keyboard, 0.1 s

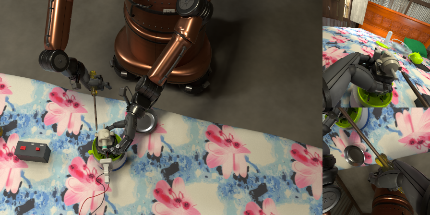R -166 1113 653, 96 26 13, -26 97 -4, 0, tips 26 44 97, 17 33 55, 5 33 55, -8 28 50. L -163 1135 454, -87 34 -35, -37 0 93, 56, tips 12 -4 105, 17 -72 106, 3 -72 106, -10 -76 102. Camera 1273, 1 89 45, 100 -1 0

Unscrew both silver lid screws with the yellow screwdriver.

R> s1 L> x15
